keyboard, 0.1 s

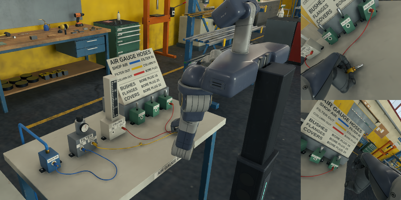R 259 579 1538, -16 97 20, -60 -25 76, 13, tips 18 27 106, 17 66 108, 6 44 74, -10 40 66, -22 39 60. L 183 854 1322, 5 100 7, 80 0 -60, 1, tips 17 -35 105, 19 -58 106, 6 -44 72, -10 -40 64, -21 -40 58. Base. Camera 850, 1 43 90, 100 -1 0

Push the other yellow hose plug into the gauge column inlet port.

L> a6 r10 s4 q1 l1 x1 thumb 1 -2 -1 index 1 2 -1 middle 0 0 -1 ring 0 0 -1
